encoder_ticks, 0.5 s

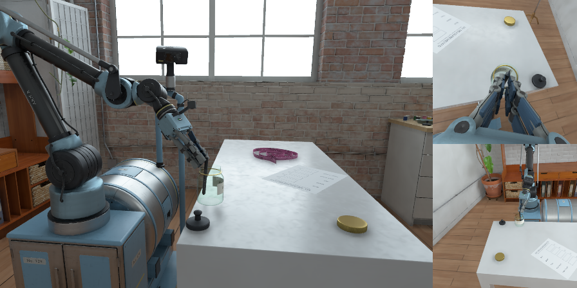R joints -89 -25 117 -18 52 26, 323 440 127, 24 62 -75, 93 -36 0, 9. Camera 1150 585 346, -97 -11 -20, -11 99 1
1034,1768,3384,1847,2636,2342,9

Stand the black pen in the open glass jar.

1035,1769,3386,1850,2637,2341,49
